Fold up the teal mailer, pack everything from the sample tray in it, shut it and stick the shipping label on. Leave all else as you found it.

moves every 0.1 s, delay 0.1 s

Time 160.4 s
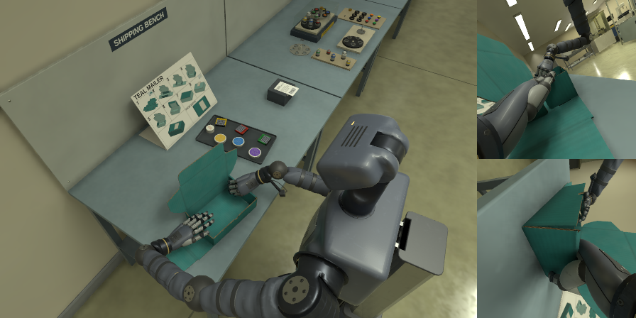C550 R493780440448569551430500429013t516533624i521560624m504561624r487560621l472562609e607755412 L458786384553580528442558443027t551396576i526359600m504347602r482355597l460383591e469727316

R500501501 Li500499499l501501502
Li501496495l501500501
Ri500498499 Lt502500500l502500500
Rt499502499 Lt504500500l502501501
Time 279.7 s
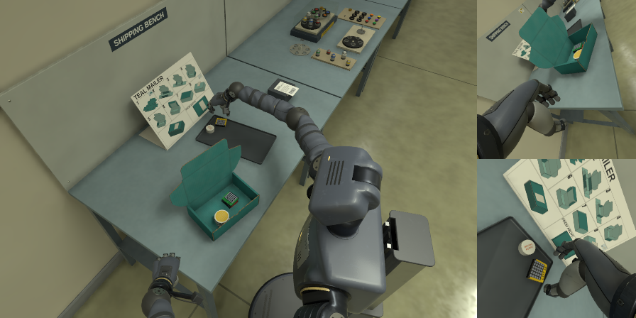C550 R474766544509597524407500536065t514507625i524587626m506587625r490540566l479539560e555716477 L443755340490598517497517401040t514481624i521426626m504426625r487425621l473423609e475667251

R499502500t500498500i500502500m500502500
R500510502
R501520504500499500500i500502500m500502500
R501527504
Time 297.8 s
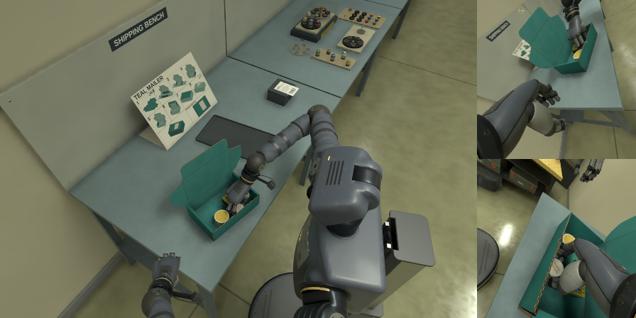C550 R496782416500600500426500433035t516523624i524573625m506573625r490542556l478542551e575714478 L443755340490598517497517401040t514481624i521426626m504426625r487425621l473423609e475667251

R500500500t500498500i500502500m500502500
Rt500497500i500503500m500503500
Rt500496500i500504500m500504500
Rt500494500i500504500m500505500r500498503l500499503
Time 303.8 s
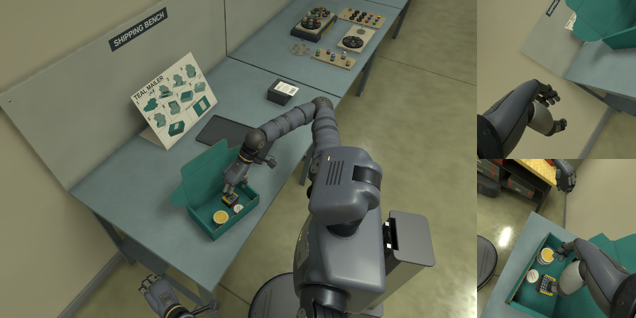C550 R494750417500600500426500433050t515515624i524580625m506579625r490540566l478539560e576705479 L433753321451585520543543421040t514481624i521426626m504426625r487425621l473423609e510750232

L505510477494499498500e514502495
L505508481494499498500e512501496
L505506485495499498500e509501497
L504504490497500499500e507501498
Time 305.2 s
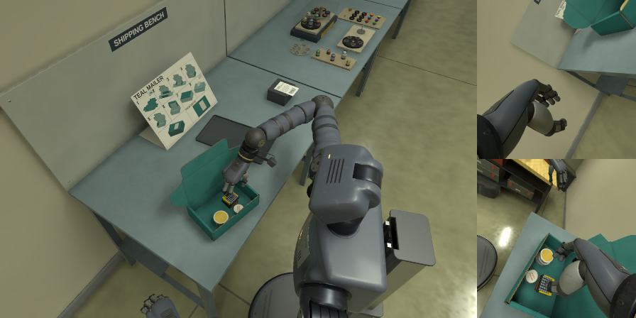C550 R494746417500600500426500433050t515515624i524580625m506579625r490540566l478539560e576699479 L436754310455588511545533417040t514481624i521426626m504426625r487425621l473423609e517745229

R501478500e501478500 L500478500e500478500
R500484500e500481500 L500484500e501482500
R500492500 L500492500e501491500
hold
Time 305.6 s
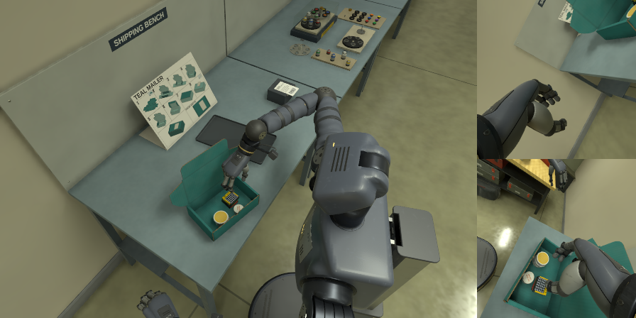C550 R494738417500600500426500433050t515515624i524580625m506579625r490540566l478539560e576692479 L436745310455588511545533417040t514481624i521426626m504426625r487425621l473423609e517738229

R500500500
hold
hold
hold
B499500495
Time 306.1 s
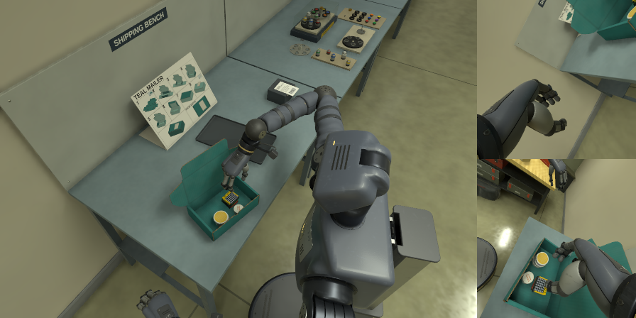C550 R494738417500600500426500433050t515515624i524580625m506579625r490540566l478539560e576692479 L436745310455588511545533417040t514481624i521426626m504426625r487425621l473423609e517738229

B497500484
B495500470
B493500457
R502500502 L501499502 B491500446
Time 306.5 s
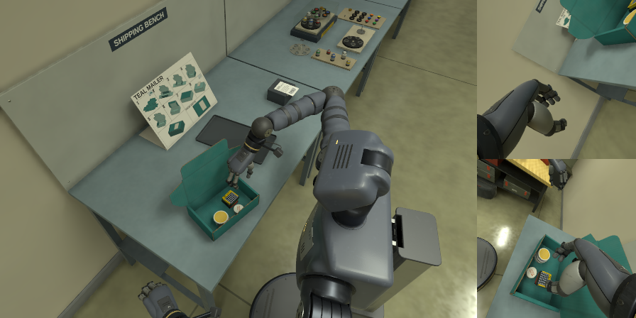C550 R503738422500600500421500439050t515515624i524580625m506579625r490540566l478539560e589692478 L436745320456588514538533414040t514481624i521426626m504426625r487425621l473423609e510738233

B489501437
B488501431
L501500500 B488501428
B488501427
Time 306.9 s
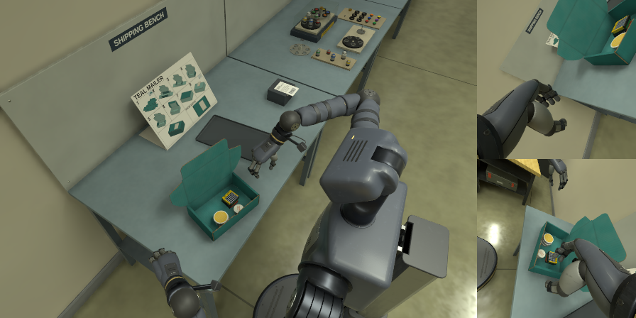C550 R526738433500600500410500456050t515515624i524580625m506579625r490540566l478539560e623691470 L440745348459588523520533408040t514481624i521426626m504426625r487425621l473423609e495738247

B488501427
B488501431
B489501437
R500499499 B490501446
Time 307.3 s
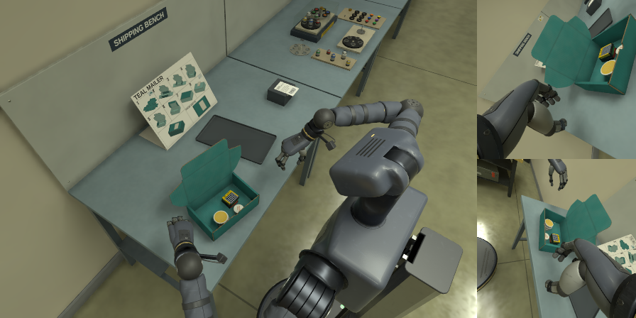C550 R552738439500600500403500476050t515515624i524580625m506579625r490540566l478539560e654691454 L450745374465588531500533406040t514481624i521426626m504426625r487425621l473423609e482738264

B492500456
L499500499 B495500468
B497500481
R498500500 L498501499
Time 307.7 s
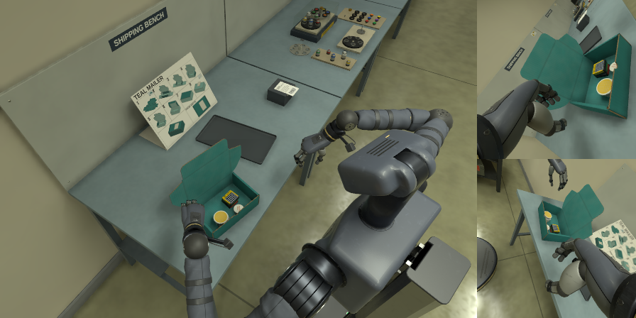C550 R566738440500600500401500487050t515515624i524580625m506579625r490540566l478539560e668691444 L457745385469588535490533406040t514481624i521426626m504426625r487425621l473423609e477738273

R498500500
hold
hold
hold
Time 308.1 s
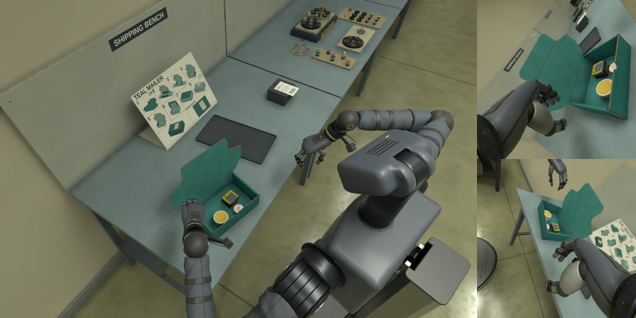C550 R565738440500600500401500487050t515515624i524580625m506579625r490540566l478539560e668692445 L456745385469588535490533406040t514481624i521426626m504426625r487425621l473423609e477738272

hold
Rt500498501i500502501m500501501
Rt500492501i499509501m500506501r500499506l501499502
Rt500483501i498518501m499515502r499503529l502496516
Rt500478499i497519499m499522500r495535553l498514542
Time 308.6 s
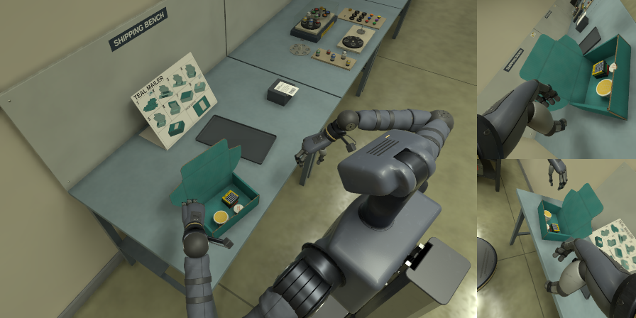C550 R565738440500600500401500487061t515509625i523586627m506583626r490539570l479538561e668692445 L456745385469588535490533406040t514481624i521426626m504426625r487425621l473423609e477738272

Rt500482498i498515497m498520499r497558546l493550544
Rr499556522l492562523
Rr501530504l494545501
Rr501516498l500519495
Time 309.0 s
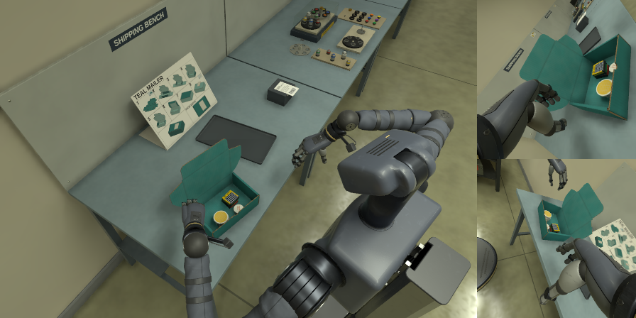C550 R565738440500600500401500487096t515488623i521603625m504606625r487596623l472590608e668692445 L456745385469588535490533406040t514481624i521426626m504426625r487425621l473423609e477738272

Rt500503501i500499500m500499500r500503498l501498501
R491500498t500511501i500491500m500490500r500492499l501489504 L500503501497505499500
R478500494t500516501i500490500m500488500r500489500l500488504 L499506503493512499500
R464500491501503501500t500513500i500492499m500488500r500488500l500488501 L497511506489519498500
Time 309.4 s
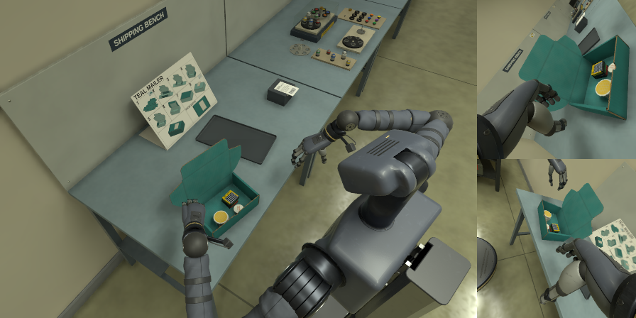C550 R562738439500600500401500487087t515496625i521596626m504600625r488598622l473588609e663698448 L457746385471590533485530406040t514481624i521426626m504426625r487425621l473423609e474735273

R453500488501507503500t500511500i500491499m500488500r500489500 L497515507486524496500e477487524
R449500486502510505500t500513500i500489500m500488500r500489500l499495498 L497515507485527496500e480493534
R450500485503513507500t500513500i500488500m500488500r500488500l499493499 L498515507485528496500
R451499485503515508500t500511500i500488500m500488500r500488500l500496500 L500514506485528496500
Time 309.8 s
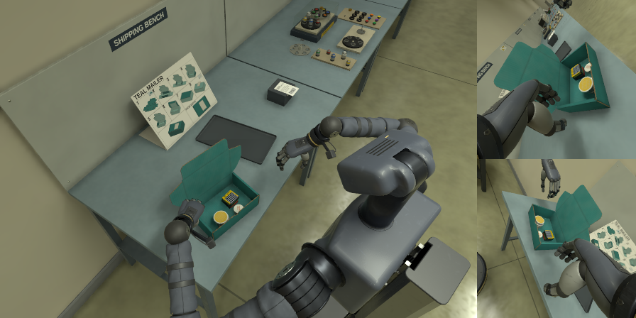C550 R542738434495600502400495498056t515512624i521583625m504584625r488583622l473578609e639715455 L456753388486597521452512413040t514481624i521426626m504426625r487425621l473423609e465731287

R451499485503515508500t500510500i500488500m500488500r500489500l500495500 L501514505485527497500
R450500485503515508500t500504500i500497500m500499500r500496500l500501500 L500515504489519498500
R450501485503516508500t500499500i500499500m500499500r500498500l500499500 L500517501
R451500485503516508500t500503499i500497499m500498499r500498500l500499500 L501514499
